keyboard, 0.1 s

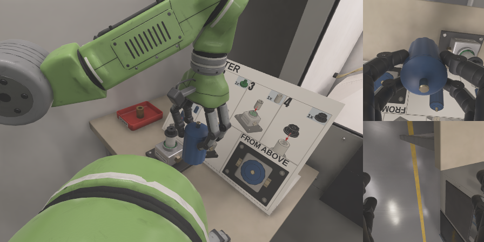R 48 340 90, 27 94 21, 73 -34 59, 126, tips 18 -74 147, 18 74 147, -18 74 147, -18 -74 147. L 57 280 346, 1 100 1, -73 0 68, 36, tips 19 26 146, 18 -25 145, -18 -26 146, -18 26 145. Base. Camera 1338, 5 58 81, 100 -8 0

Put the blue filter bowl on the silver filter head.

L> a6 r6 w10 q10 x15
